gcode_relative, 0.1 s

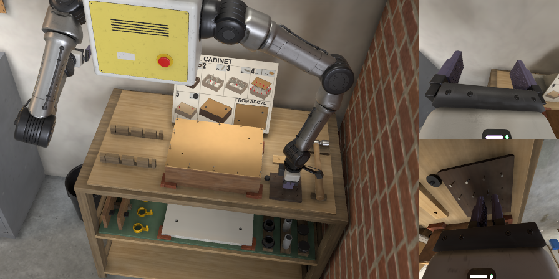R -7 -516 63, 0 0 -100, -100 0 0, 13. L 249 342 392, 97 5 -22, 3 -100 -8, 94. Base. Camera -1106 -267 1416, 69 4 -73, 11 -99 5

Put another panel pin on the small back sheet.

T1 G91 G1 X-0.3 Y0.5 Z-5.1 A0.0 B0.0 C0.0 S19.9
